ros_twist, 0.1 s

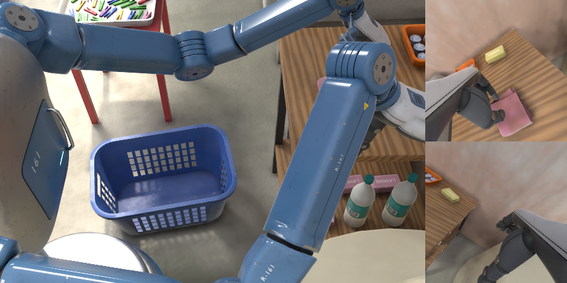R 863 23 1066, 0 0 -100, 100 0 0, 136, tips 21 -15 175, 30 148 177, 6 149 178, -18 150 173, -40 147 146. L 881 430 885, -23 -3 -97, -97 -11 23, 18, tips 21 -39 176, 21 -93 178, 9 -62 106, -14 -57 93, -31 -55 85. Camera 538 -541 1830, -4 62 -79, 100 1 -5

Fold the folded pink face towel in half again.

right_twist: {linear: {x: 0.000, y: 0.000, z: 0.000}, angular: {x: 0.00, y: 0.00, z: 0.00}}
right_gripper: {position: 0.136}
right_thumb: {thumb_x: 0.000, thumb_y: 0.000, thumb_z: 0.000}
right_index: {index_x: 0.000, index_y: 0.000, index_z: 0.000}
right_middle: {middle_x: 0.000, middle_y: 0.000, middle_z: 0.000}
right_ring: {ring_x: 0.000, ring_y: 0.000, ring_z: 0.000}
right_little: {little_x: 0.000, little_y: 0.000, little_z: 0.000}
left_twist: {linear: {x: -0.048, y: 0.038, z: 0.078}, angular: {x: -0.01, y: -0.31, z: -0.12}}
left_gripper: {position: 0.018}
left_thumb: {thumb_x: 0.000, thumb_y: 0.000, thumb_z: 0.000}
left_index: {index_x: 0.000, index_y: 0.000, index_z: 0.000}
left_middle: {middle_x: 0.000, middle_y: 0.000, middle_z: 0.000}
left_ring: {ring_x: 0.000, ring_y: 0.000, ring_z: 0.000}
left_little: {little_x: 0.000, little_y: 0.000, little_z: 0.000}
